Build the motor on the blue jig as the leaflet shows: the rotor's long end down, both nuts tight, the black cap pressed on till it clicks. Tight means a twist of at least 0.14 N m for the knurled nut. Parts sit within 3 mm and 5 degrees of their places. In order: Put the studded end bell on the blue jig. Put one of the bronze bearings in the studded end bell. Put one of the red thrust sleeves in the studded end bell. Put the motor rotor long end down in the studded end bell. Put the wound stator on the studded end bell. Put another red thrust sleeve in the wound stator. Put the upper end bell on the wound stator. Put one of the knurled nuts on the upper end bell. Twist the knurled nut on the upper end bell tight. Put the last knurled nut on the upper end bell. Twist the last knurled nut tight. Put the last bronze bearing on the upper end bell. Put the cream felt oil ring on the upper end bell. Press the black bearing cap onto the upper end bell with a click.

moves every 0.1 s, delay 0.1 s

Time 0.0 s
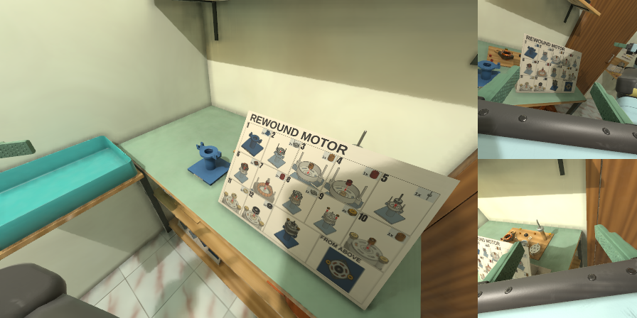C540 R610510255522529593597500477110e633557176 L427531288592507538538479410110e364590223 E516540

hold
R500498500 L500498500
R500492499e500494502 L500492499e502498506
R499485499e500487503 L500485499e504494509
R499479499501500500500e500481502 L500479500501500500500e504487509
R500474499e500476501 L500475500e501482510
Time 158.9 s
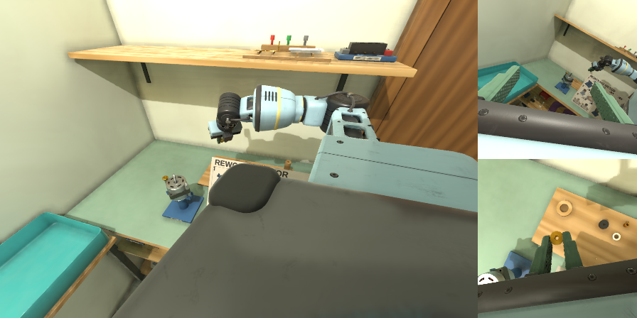C539 R476593396483585551595500531018e559547359 L403538183484506598596479517110e446602114 E439539

R462494463500510500500
R464496461500510500500
R468501458500509499500
R471505456500509499500
R476510458500508500500e455503500
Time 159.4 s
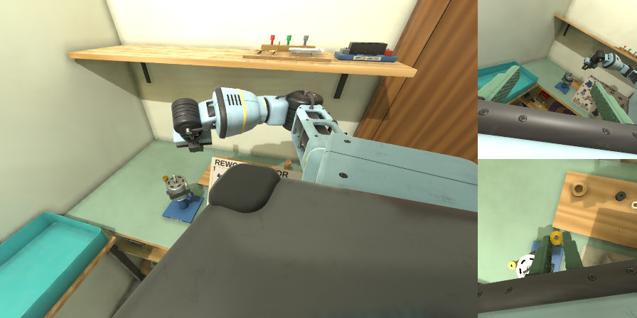C539 R457591375493584553599500514018e533547364 L403538183484506598596479517110e446602114 E439539

R481516462500507500500e462504498
R488520471500506500500
R494524482499504500500
R498527492499502500500
R500527498
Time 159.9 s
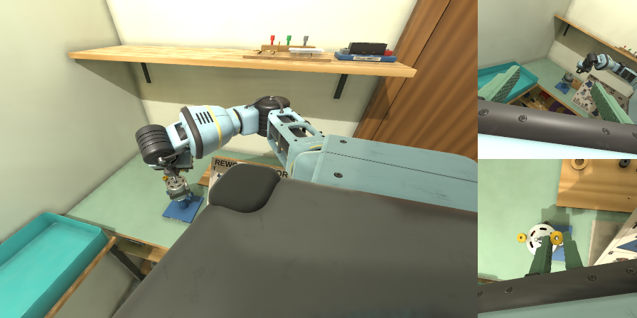C539 R449601360499584554600500503018e520552363 L403538183484506598596479517110e446602114 E439539

R501521500
R500511500
hold
hold
hold
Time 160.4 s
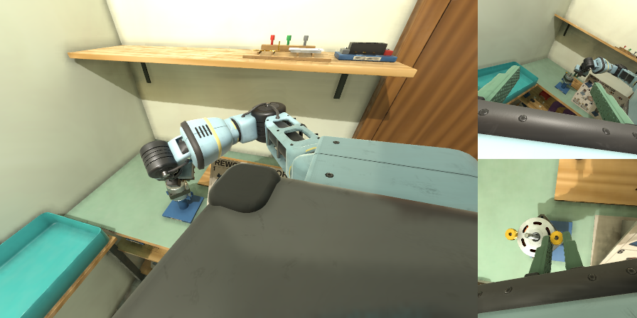C539 R449609360499584553600500503018e519554362 L403538183484506598596479517110e446602114 E439539

R500502500
R500505500
R499506500
R499505500
hold
hold
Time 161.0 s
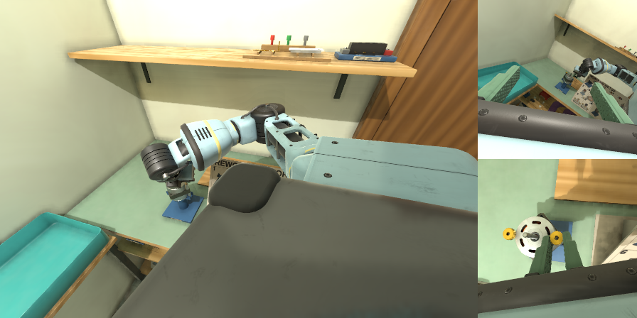C539 R449611360499584554600500503018e519555362 L403538183484506598596479517110e446602114 E439539

hold
R500500499
R500501499
R500503499
R500505499
R500506500
R500506500
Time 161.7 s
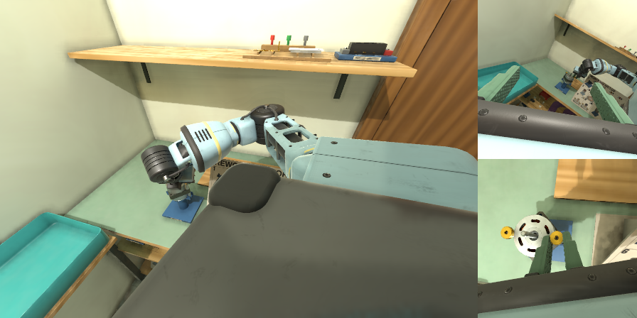C539 R449612359499584554600500503018e519556362 L403538183484506598596479517110e446602114 E439539

R500506500
R500505500
R500500500
hold
hold
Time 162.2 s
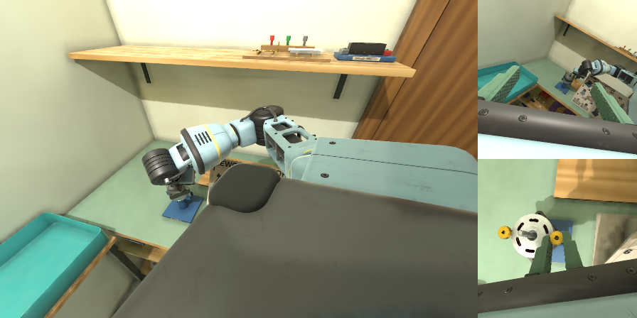C539 R449613359499584554600500503018e519556362 L403538183484506598596479517110e446602114 E439539

hold
hold
hold
R500500500500501500514
R499500500500501500511
hold
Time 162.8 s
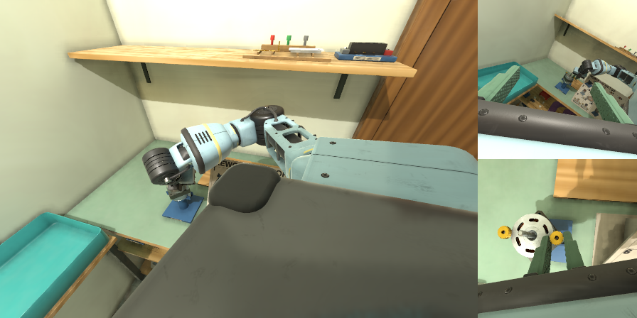C539 R449613359499584554600500502031e519557362 L403538183484506598596479517110e446602114 E439539

R500500500
hold
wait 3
R500500500496481499503
R500500500492463498500
R501499500490456497497
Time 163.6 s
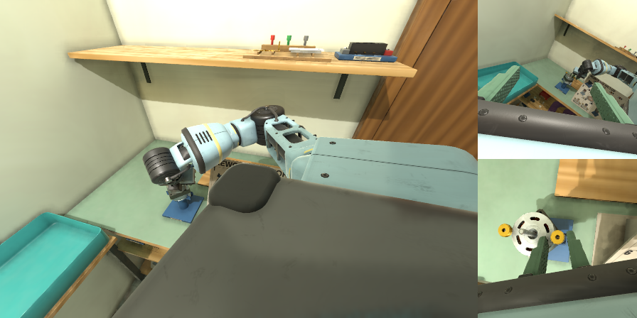C539 R449614359491587549598499520032e527555363 L403538183484506598596479517110e446602114 E439539

R500499500490456496500
R499499500492457495500
R500500500493458493500
R500500500494458492500e510492500
R500500500495458492500
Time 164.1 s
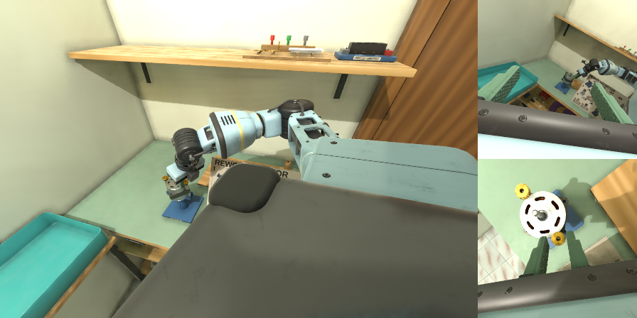C539 R449613359473594518554499584028e539551363 L403538183484506598596479517110e446602114 E439539

R500500500497457491500
R500500500499456490500
R500499500501455490500
R500500500502455490500
R500500500503456490500e478497500
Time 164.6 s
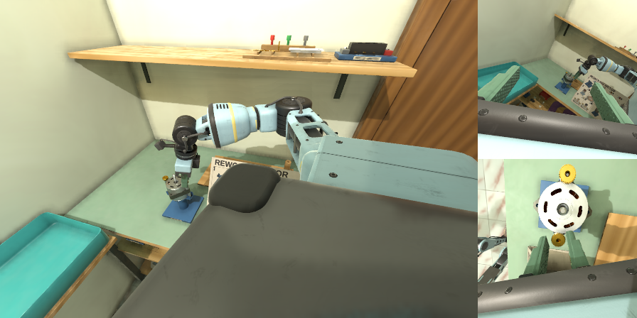C539 R449613359485599497476499597028e533551364 L403538183484506598596479517110e446602114 E439539

R500500500505456491500
R500500500506456493500
R500501500505456495500
R500500500503456498500
R500500500501456499500
